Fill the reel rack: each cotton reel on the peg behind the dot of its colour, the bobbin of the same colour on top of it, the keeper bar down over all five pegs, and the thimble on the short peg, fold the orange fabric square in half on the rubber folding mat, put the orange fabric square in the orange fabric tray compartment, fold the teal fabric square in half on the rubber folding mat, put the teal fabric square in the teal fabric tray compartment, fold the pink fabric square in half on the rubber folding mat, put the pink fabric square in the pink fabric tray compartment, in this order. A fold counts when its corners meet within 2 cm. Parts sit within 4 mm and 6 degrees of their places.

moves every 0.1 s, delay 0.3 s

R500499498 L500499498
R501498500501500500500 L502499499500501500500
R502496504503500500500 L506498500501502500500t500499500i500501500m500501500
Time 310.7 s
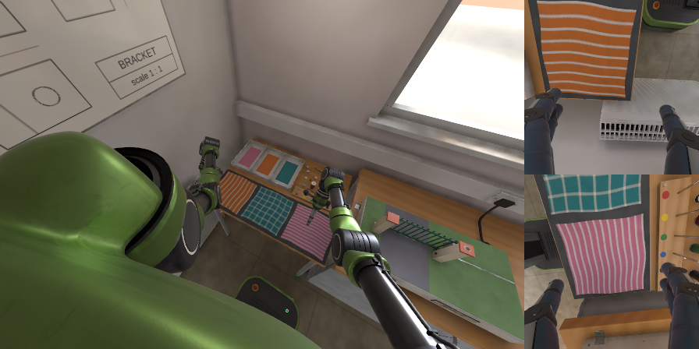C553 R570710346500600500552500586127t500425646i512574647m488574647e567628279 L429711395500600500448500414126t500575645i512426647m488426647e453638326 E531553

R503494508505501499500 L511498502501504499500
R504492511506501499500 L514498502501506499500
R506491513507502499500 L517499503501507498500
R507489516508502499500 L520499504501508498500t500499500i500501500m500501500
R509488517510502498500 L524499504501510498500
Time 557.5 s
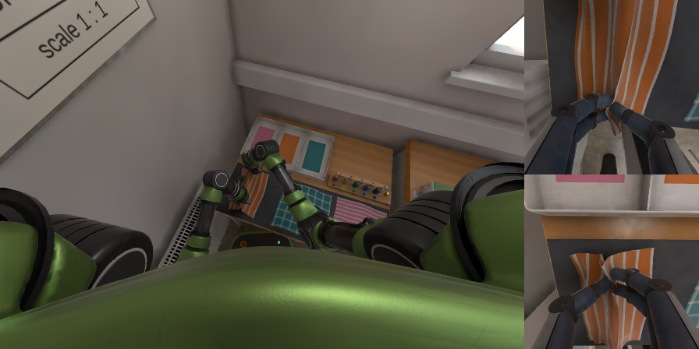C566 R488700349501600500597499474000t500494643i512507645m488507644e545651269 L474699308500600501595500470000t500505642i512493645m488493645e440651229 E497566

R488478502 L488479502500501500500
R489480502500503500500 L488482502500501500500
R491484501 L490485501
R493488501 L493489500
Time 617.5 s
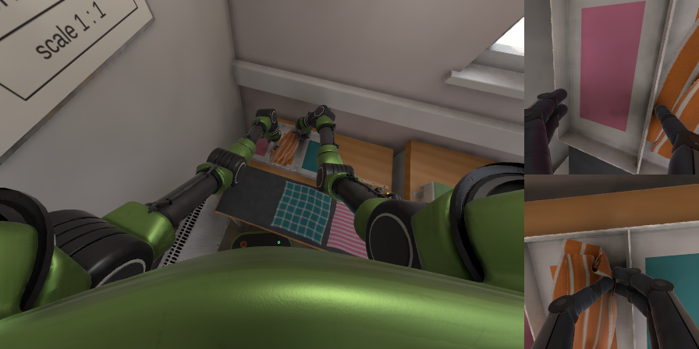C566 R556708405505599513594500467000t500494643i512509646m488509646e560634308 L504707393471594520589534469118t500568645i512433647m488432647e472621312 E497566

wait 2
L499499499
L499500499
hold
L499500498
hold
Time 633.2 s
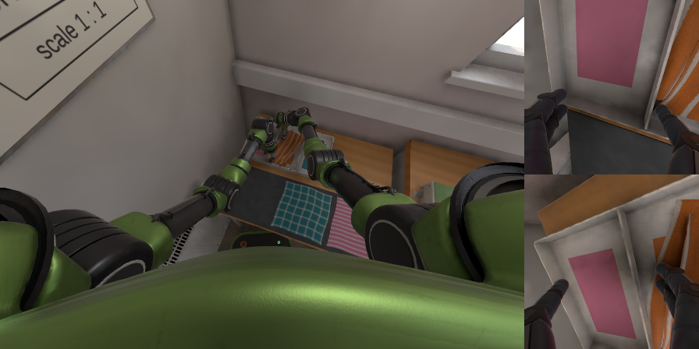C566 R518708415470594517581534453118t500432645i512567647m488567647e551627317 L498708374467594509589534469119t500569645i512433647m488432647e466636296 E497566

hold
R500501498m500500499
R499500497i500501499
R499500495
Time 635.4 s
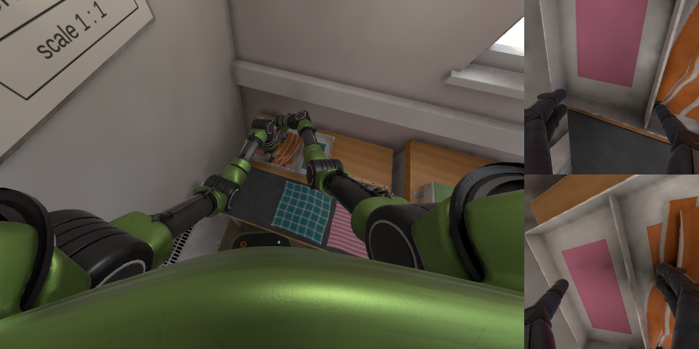C566 R517708411471594517581534453119t500432645i512568646m488568646e551632311 L498708374467594509589534469119t500569646i512433647m488432647e466636296 E497566

Rm500500501 L501483498
L503482496500500499500
L505483495499500497500
L507484493499500496500
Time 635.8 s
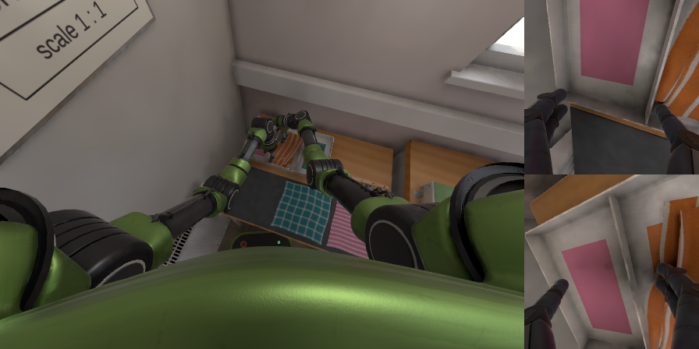C566 R517708411471594517581534453119t500432645i512568646m488568646e551632311 L498704374467594509589534469119t500569646i512433647m488432647e465636295 E497566

L508485493499500494500
L509486492499500493500
L510487492499500493500
L510488491499500494500
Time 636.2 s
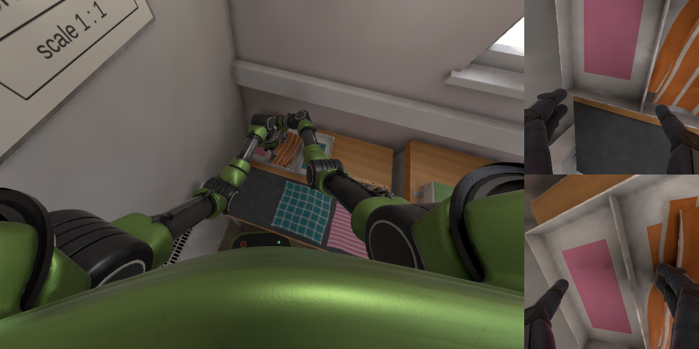C566 R517708411471594517581534453119t500432645i512568646m488567647e551632311 L500699372470595508590531469119t500569646i512433647m488432647e465638294 E497566

L508490492499500495500
Rm500500499 L506492494
hold
hold
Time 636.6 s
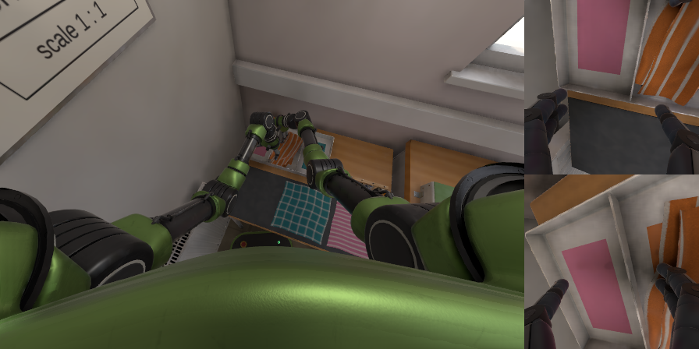C566 R517708411471594517581534453119t500432645i512568646m488568647e551632311 L504694369478597507592523468119t500569646i512433647m488432647e464639292 E497566

hold
L498501502501501500500
L496503505501501501500
L494506509502500503500
L492508511503500505500
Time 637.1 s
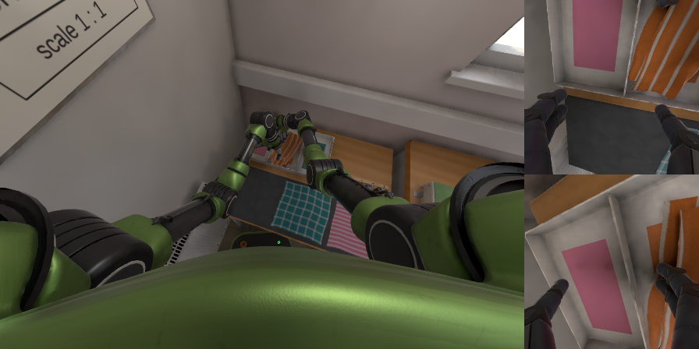C566 R517708411471594517581534453119t500432645i512568646m488567646e551632311 L505693368480598506592521468119t500569646i512433647m488432647e464639292 E497566

L492510513503500506500
L491511514503501506500
L492511514503501506500
L492512512503501505500
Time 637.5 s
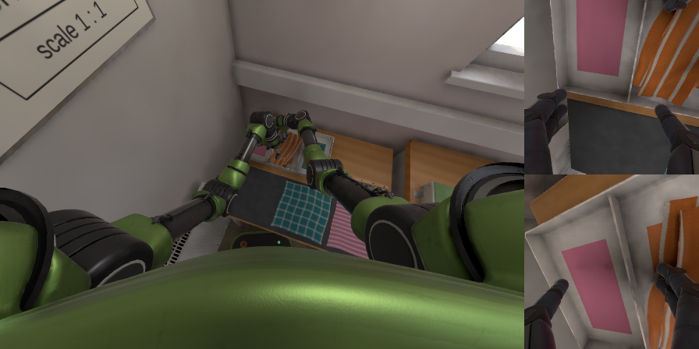C566 R517708411471594517581534453119t500432645i512568646m488567646e551632311 L503695372476597509591526468119t500569646i512433647m488432647e465638294 E497566

Rm500500501 L493514509
L493516507
Ri500499501 L495514505501500500500
L497511502
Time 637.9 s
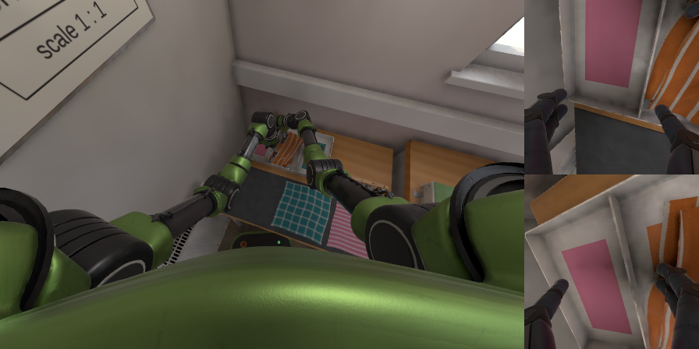C566 R517708411471594517581534453119t500432645i512568646m488567646e551632311 L500700377469594512589533468119t500569646i512433647m488432647e466635297 E497566

L499506500
hold
hold
Ri500500499
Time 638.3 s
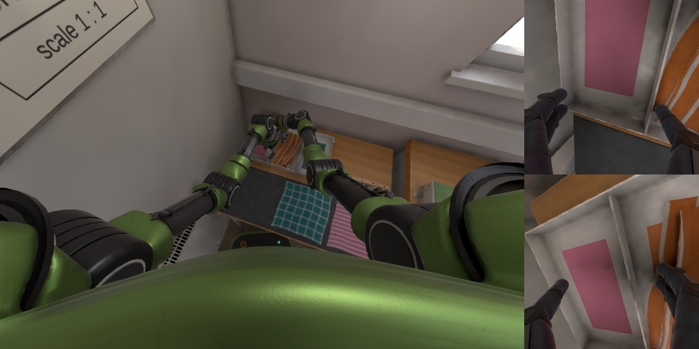C566 R517708411471594517581534453119t500432645i512567647m488568647e551632311 L499704379469594513589534469119t500569646i512433647m488432647e466634298 E497566

hold
L499500499
Rm500500499 L499502499
L498504500
L498505500
L498505499
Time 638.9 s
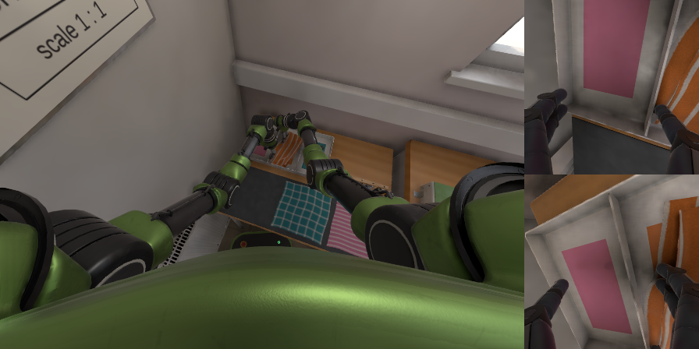C566 R517708411471594517581534453119t500432645i512567646m488567647e551632311 L499706379469594513589534469119t500569646i512433647m488432647e466634299 E497566

Ri500500501 L499504499
L499503499
Rm500500501
hold
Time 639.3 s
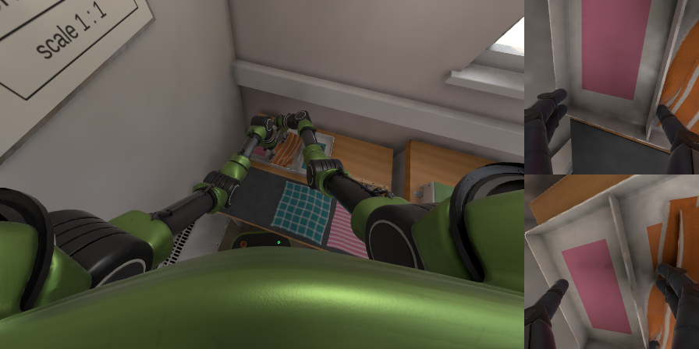C566 R517708411471594517581534453119t500432645i512567646m488567646e551632311 L498707379469594513589534469119t500569646i512433647m488432647e466634299 E497566

L499500499
hold
Lt500499500
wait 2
L499500499t500499500
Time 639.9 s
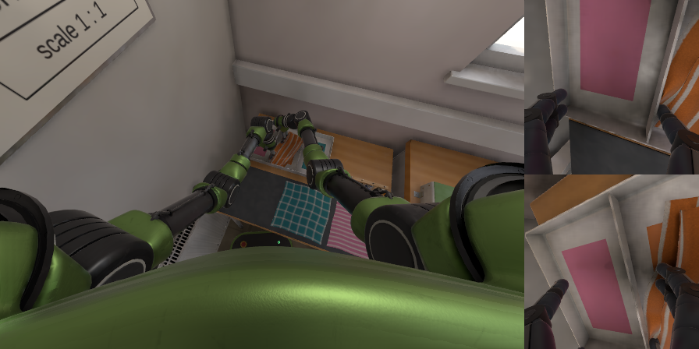C566 R517708411471594517581534453119t500432645i512567647m488568647e551632311 L498708379469594513589533469119t500569645i512433647m488432647e466634299 E497566

hold
L499501499
Rm500500499
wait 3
Ri500500499
Rm500500501 L499501499t500498501
L499500498
